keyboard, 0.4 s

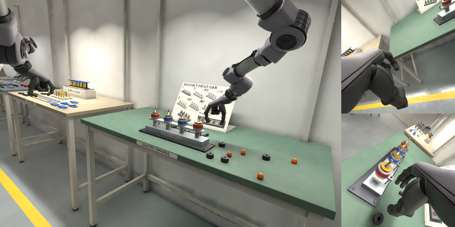R 230 251 946, 0 100 0, -81 0 58, 54, tips 15 12 124, 24 81 126, 5 81 125, -11 40 66, -27 38 60. L -599 170 934, 0 100 0, -35 0 -94, 26, tips 16 -18 109, 23 -75 110, 5 -43 74, -11 -40 66, -27 -38 59. Base. Camera 1235, 1 23 97, 100 -5 0

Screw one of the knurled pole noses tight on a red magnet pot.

R> d37 f51 s11 e7 x7 thumb 0 6 0 index 0 -5 0 middle 0 -4 0
